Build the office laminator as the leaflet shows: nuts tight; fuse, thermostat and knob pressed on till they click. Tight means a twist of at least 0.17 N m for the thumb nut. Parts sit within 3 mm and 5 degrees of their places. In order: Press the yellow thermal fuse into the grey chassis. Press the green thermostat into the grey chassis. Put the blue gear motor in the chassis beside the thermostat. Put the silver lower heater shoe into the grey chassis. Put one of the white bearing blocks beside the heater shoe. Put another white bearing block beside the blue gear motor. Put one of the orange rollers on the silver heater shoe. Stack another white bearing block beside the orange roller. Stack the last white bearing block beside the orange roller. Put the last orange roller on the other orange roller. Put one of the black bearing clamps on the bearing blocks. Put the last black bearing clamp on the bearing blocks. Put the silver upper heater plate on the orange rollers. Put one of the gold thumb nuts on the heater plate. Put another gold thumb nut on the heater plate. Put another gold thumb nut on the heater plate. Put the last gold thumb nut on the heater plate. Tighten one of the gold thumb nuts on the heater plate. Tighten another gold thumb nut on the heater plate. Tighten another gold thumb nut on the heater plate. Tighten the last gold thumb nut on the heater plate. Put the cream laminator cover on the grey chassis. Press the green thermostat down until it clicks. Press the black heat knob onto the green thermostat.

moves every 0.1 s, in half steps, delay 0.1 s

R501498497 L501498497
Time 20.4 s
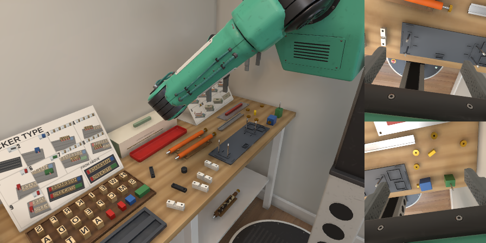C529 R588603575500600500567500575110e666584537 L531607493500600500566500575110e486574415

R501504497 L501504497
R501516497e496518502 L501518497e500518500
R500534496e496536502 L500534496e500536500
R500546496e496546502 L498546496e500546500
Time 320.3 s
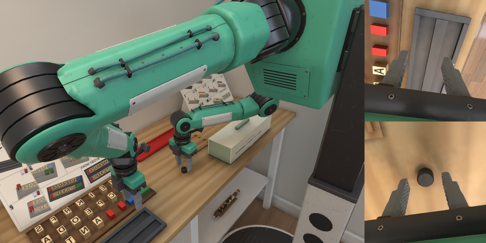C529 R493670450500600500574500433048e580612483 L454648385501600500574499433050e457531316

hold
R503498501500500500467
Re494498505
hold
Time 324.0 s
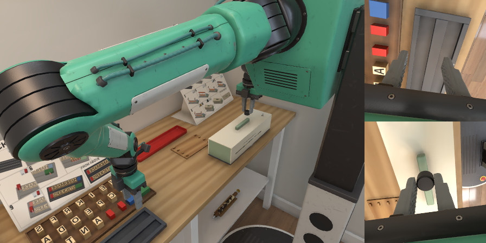C529 R570635508500600501574501433026e660591529 L454647385501600499574499433050e457532315

hold
hold
hold
R503500501
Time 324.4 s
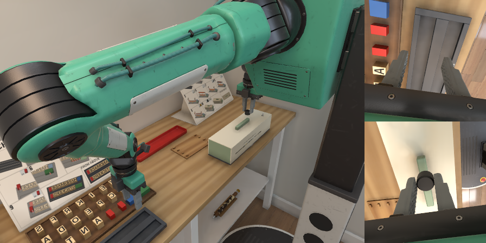C529 R570635508500600501574501433026e660591528 L454648385501600500574499433050e457532316

R503500501
R503500501
hold
hold
Re499512485
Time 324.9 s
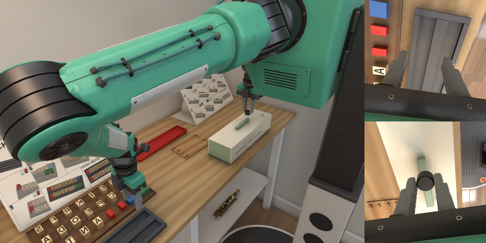C529 R570635508500600501574501433026e660591529 L454648385501600499574499433050e457532315

Re503534454
Re501548428
Re498552417
R502500499e493550415
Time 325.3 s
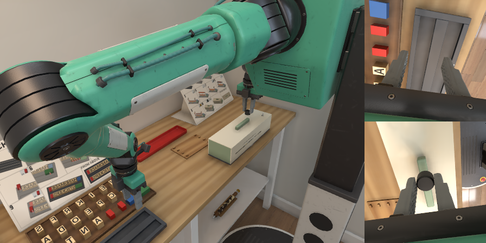C529 R570635508500600501574500433026e661600516 L454648385501600500574499433050e457531315

Re486548411
Re481544409
Re476542407
Re471538407
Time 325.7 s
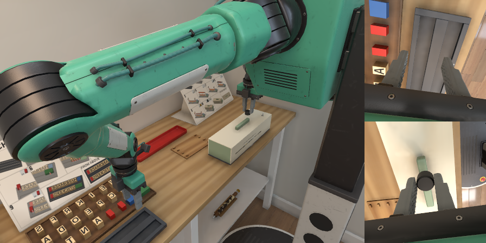C529 R570635508500600501574500433026e658609496 L454648385501600499574499433050e457532316

Re470532414
Re479518446
hold
hold
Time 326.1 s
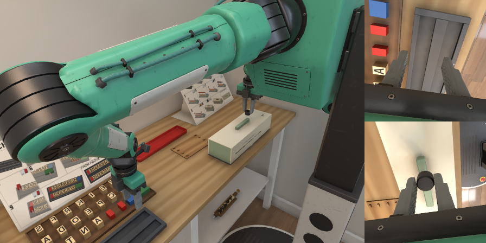C529 R570635508500600501574500433026e654613484 L454648385501600500574499433050e457532316

R510500506
R540498528
R574496549
R592496563e584456518
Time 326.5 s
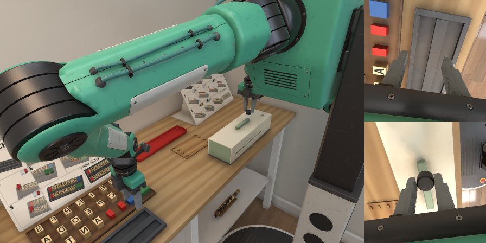C529 R575635512500600501574501433026e661610485 L454648385501600500574499433050e457532316

R591496565e593438542
R573496556e577442541
R552494539e552460520
R529496519
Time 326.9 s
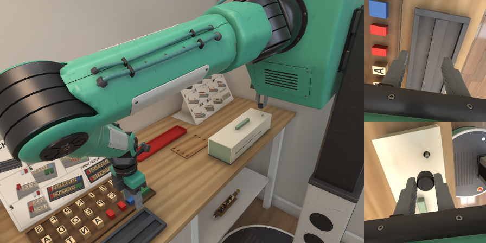C529 R592634524500600501574501433026e677599491 L454647385501600499574499433050e457532316

hold
hold
hold
R504520498
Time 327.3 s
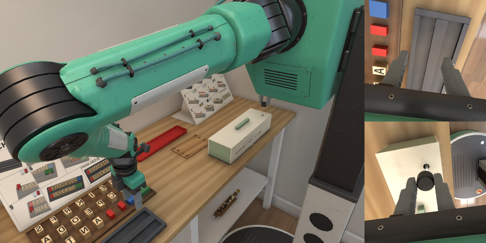C529 R594634526500600501574501433026e678598491 L454648385501600500574499433050e457532316

R503538496
R505544496497500499500
R502538495
R503524496
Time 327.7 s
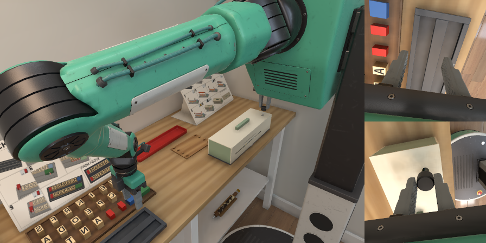C529 R594641525501600500574499433026e678599488 L454648385501600500574499433050e457532316

hold
hold
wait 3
R500498500
hold
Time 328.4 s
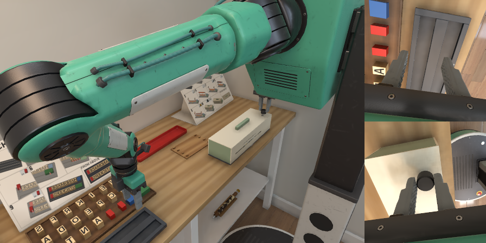C529 R594643525501600500574499433026e679599488 L454648385501600499574499433050e457532316

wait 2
R503500501
R503502501
R504508500
R504510500
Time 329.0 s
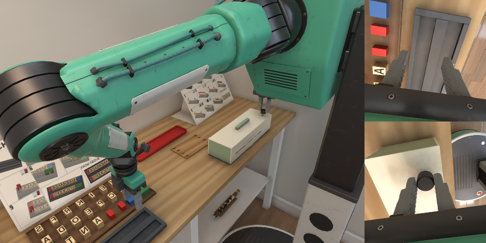C529 R594644525501600500574499433026e678599488 L454648385501600500574499433050e457532316

R504506500500500500509
hold
hold
R502500499
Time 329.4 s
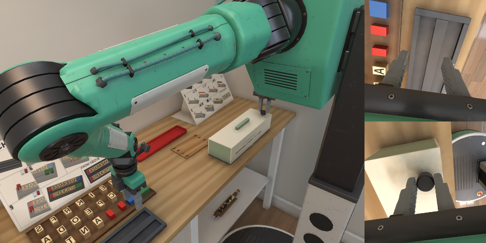C529 R594645525501600500574499433026e679599488 L454648385501600500574499433050e457532316

hold
hold
R502498499500500500514
R502498499500500500508
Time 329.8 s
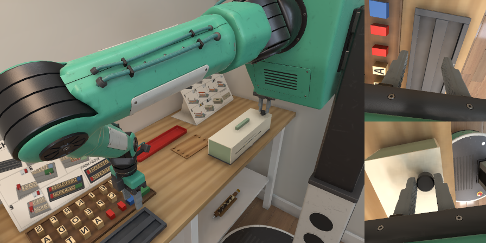C529 R594645525501600500574499433026e679599488 L454648385501600499574499433050e457532316

hold
hold
R502494499
R499484498
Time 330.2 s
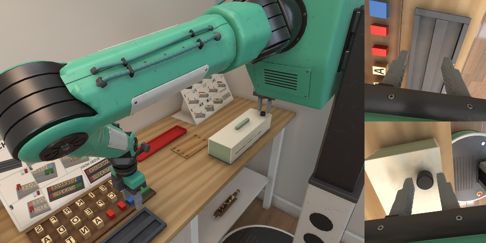C529 R594644525501600500574499433034e678599488 L454648385501600499574499433050e457532316

R498482496
R499490498
hold
hold
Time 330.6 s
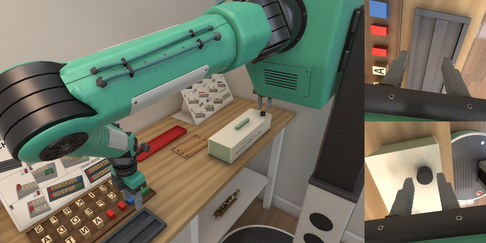C529 R594642525501600500574499433034e678599488 L454648385501600499574499433050e457532316

hold
R502500499501500502466
R499502498
R502508499
R502514499
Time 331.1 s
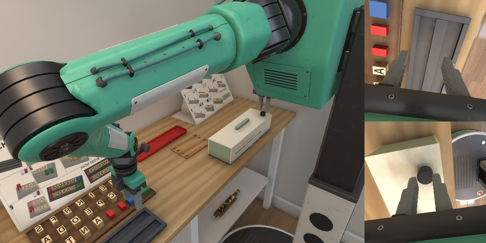C529 R593643524500600500574500433000e678599488 L454648385501600500574499433050e457532316

R502514499
R502510499
hold
hold
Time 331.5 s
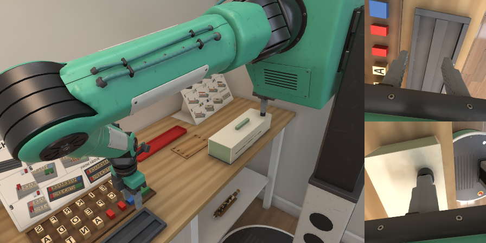C529 R593645524500600500574500433000e678600487 L454648385501600500574499433050e457532316

hold
R500478500
R490458503498500501540e487504524
R463458520498500501540e459518544
